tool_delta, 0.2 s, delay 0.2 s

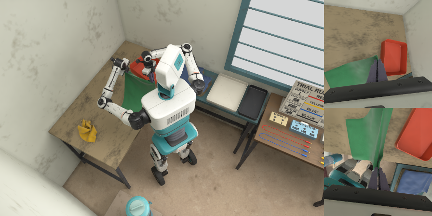R -140 1532 1183, 9 99 -7, 47 2 88, 5. L -348 1533 1290, 4 89 46, 47 -43 78, 3. Base. Camera 2596, -4 85 52, 100 4 0

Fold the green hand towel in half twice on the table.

R522512493499504500499 L525510505494510501497 B500500500
